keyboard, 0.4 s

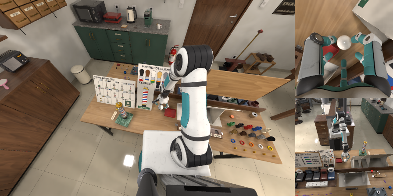R 139 840 468, 0 100 0, 44 0 90, 70, tips 0 -44 147, 41 -13 146, 25 35 146, -25 35 146, -41 -13 146. Base. Camera 937, 0 84 54, 100 0 0

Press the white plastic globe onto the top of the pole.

> a1 f14 x1
